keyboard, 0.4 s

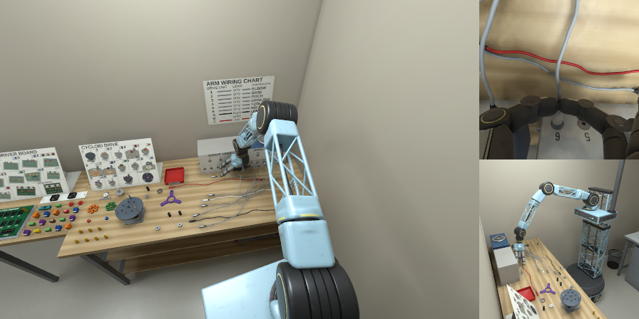R -6 1022 909, -7 98 18, -98 -3 -18, 0, tips 0 -13 158, 30 118 163, 0 9 161, -30 117 163. Base. Camera 1075, 0 71 70, 100 0 0

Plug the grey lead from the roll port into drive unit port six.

> a2 w8 i1 q1 thumb 0 2 -1 index 0 -3 2 middle 0 -3 -2 ring 0 -2 2
